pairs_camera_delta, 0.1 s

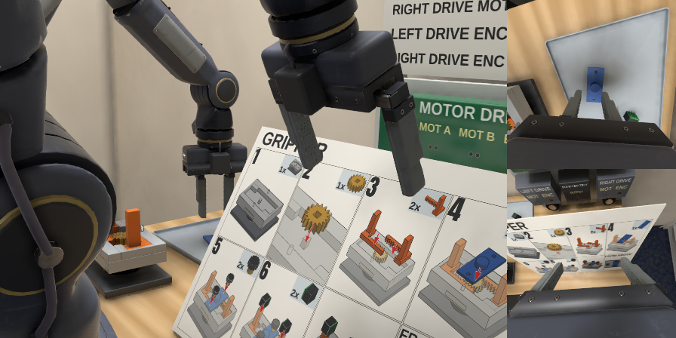R 93 -3 507, 32 83 46, 61 19 -77, 110. L -72 75 1043, -1 98 22, 95 -6 32, 37. Base. Camera 379, 1 -98 -22

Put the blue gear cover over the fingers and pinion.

R: position x=+0 y=+0 z=+0 | L: position x=+6 y=+17 z=+6 rotation rx=-0.1 ry=-2.3 rz=-0.3 grip=+5 | base forward=+0 left=+0 turn_left=+0.0
